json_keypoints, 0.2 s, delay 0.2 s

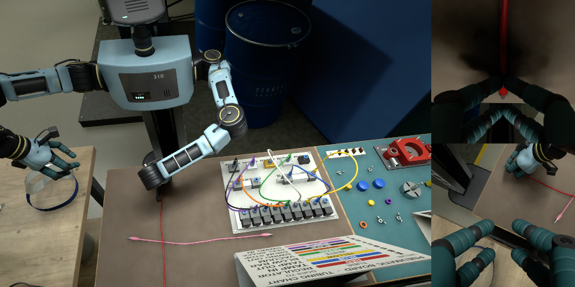R 418 -241 1139, -17 39 -90, 91 41 0, 18, tips 19 -17 131, 19 17 131, -19 17 131, -19 -17 131. L 354 -13 888, -50 1 -87, -1 -100 0, 0, tips 18 8 130, 19 -8 130, -19 -8 130, -19 8 130. Base. Camera 853 103 1786, -56 11 -82, 16 99 3
{"right": {"points": [439.0, -287.4, 1247.3, 400.7, -248.6, 1138.7, 435.5, -232.8, 1138.8], "thumb": [19.0, -17.1, 130.7], "index": [18.6, 17.2, 131.3], "middle": [-18.6, 16.9, 130.9], "ring": [-18.6, -17.1, 131.0]}, "left": {"points": [413.8, -13.9, 992.4, 354.0, -23.1, 888.3, 354.2, -3.1, 888.4], "thumb": [18.2, 8.1, 130.3], "index": [18.6, -7.8, 129.6], "middle": [-18.6, -7.7, 129.8], "ring": [-18.6, 7.8, 129.8]}, "base": [0.0, 0.0, 0.000]}

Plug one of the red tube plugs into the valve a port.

{"right": {"points": [439.0, -287.2, 1247.4, 400.8, -248.4, 1138.8, 435.4, -232.7, 1138.8], "ring": [-18.6, -17.7, 131.1]}, "left": {"points": [376.0, -13.4, 992.5, 316.1, -25.0, 888.4, 316.3, -0.4, 888.5], "thumb": [18.2, 10.8, 131.1], "index": [18.6, -10.2, 131.5], "middle": [-18.6, -9.9, 131.6], "ring": [-18.6, 10.0, 131.6]}, "base": [0.1, -0.2, 0.000]}
